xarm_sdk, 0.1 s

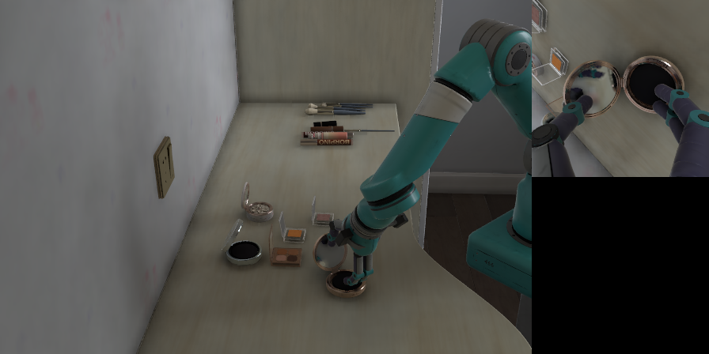R 419 -182 55, -9 -53 -84, 14 83 -54, 61, tips 0 -35 122, 10 40 123, -10 40 123. Camera 1127 541 750, -53 -71 -46, -78 62 -4
arm.set_servo_cartesian([419.3, -181.8, 55.1, -147.6, 0.2, 170.5])
arm.set_gripper_position(488)
arm.move_thumb(0.0, -35.2, 122.2)
arm.move_index(9.7, 40.1, 123.0)
arm.move_middle(-9.7, 39.9, 122.9)

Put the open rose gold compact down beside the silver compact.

arm.set_servo_cartesian([417.5, -186.2, 56.9, -150.1, 0.2, 171.0])
arm.set_gripper_position(470)
arm.move_thumb(0.0, -41.2, 122.2)
arm.move_index(9.7, 38.1, 123.0)
arm.move_middle(-9.7, 38.9, 122.9)
